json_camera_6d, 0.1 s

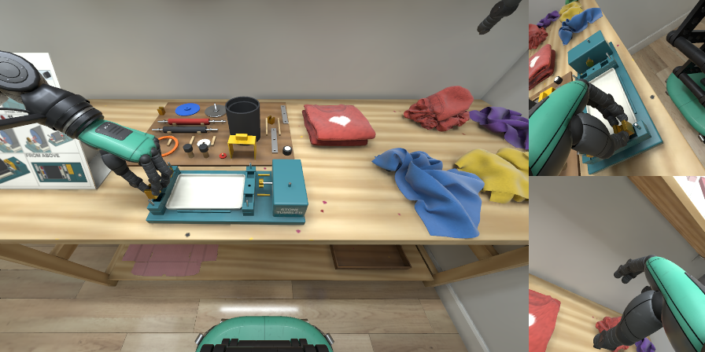R 326 -267 257, 9 18 98, 15 -97 17, 86, tips 15 -4 125, 24 97 126, 6 97 126, -10 40 66, -21 39 59. L -232 23 361, 2 76 66, -100 2 1, 10, tips 15 -33 124, 24 -58 126, 6 -59 125, -10 -43 56, -22 -42 51. Base. Head 0 34. Camera 374, 0 -65 -76
{"right": {"position": [0.326, -0.267, 0.257], "rotation": [-0.985, -0.128, 0.112, 0.146, -0.975, 0.170], "gripper": 0.086, "thumb": [0.015, -0.004, 0.125], "index": [0.024, 0.097, 0.126], "middle": [0.006, 0.097, 0.126], "ring": [-0.010, 0.040, 0.066], "little": [-0.021, 0.039, 0.059]}, "left": {"position": [-0.232, 0.023, 0.361], "rotation": [0.006, 0.655, -0.755, -1.000, 0.019, 0.009], "gripper": 0.010, "thumb": [0.015, -0.033, 0.124], "index": [0.024, -0.058, 0.126], "middle": [0.006, -0.059, 0.125], "ring": [-0.010, -0.043, 0.056], "little": [-0.022, -0.042, 0.051]}, "base": [0.000, 0.000, 0.000], "head": [0.001, 0.600]}

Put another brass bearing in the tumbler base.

{"right": {"position": [0.327, -0.267, 0.257], "rotation": [-0.985, -0.128, 0.112, 0.146, -0.975, 0.170], "gripper": 0.086, "thumb": [0.015, -0.004, 0.125], "index": [0.024, 0.097, 0.126], "middle": [0.006, 0.097, 0.126], "ring": [-0.010, 0.040, 0.066], "little": [-0.021, 0.039, 0.059]}, "left": {"position": [-0.233, 0.027, 0.370], "rotation": [0.004, 0.611, -0.791, -1.000, 0.016, 0.007], "gripper": 0.000, "thumb": [0.016, -0.044, 0.121], "index": [0.022, -0.051, 0.124], "middle": [0.006, -0.055, 0.123], "ring": [-0.011, -0.043, 0.056], "little": [-0.021, -0.042, 0.051]}, "base": [0.000, 0.000, 0.000], "head": [0.001, 0.600]}
